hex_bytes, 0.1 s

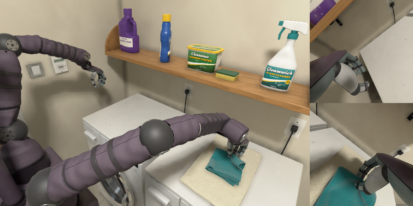R 380 643 636, 2 100 4, 66 -4 75, 10, tips 15 30 140, 21 55 141, 4 54 141, -13 48 136, -27 50 121. L -382 501 1127, 0 100 0, -66 0 -75, 30, tips 15 -19 140, 21 -64 140, 4 -64 140, -12 -65 136, -27 -68 121. Camera 721, 1 49 87, 100 -1 0

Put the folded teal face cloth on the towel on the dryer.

80A86B83D800800800FFF800800800800800800800800800800800800800800800800800800800800800BD7800800800800800800800800800800800800800800800
